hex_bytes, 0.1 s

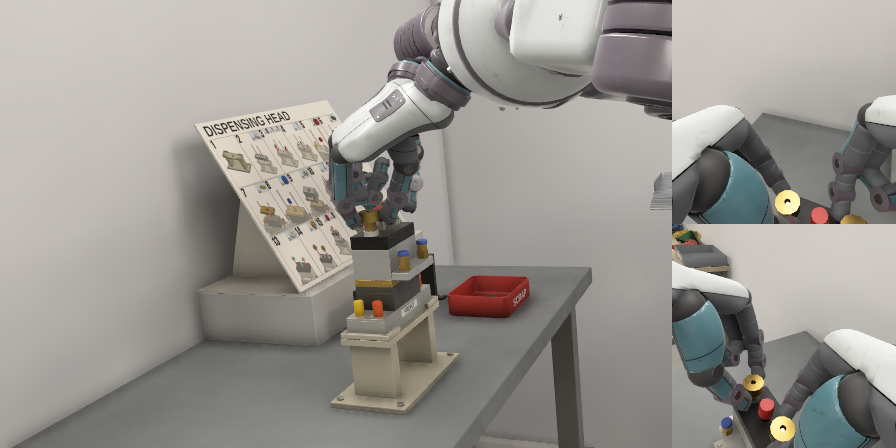R 49 173 1052, 10 92 -38, -97 1 -23, 11, tips 21 36 154, 23 80 155, 8 54 93. L 23 172 984, -9 91 41, 97 -1 23, 10, tips 21 -37 153, 23 -80 155, 9 -54 93. Camera 404, -2 18 98, 99 11 0

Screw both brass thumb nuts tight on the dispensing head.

7FD7FE7FF7D97F9865FFF8018317F18007DA7F48077FF7EC8098008037DC80485EFFF8067E67F28028097F18008007EC
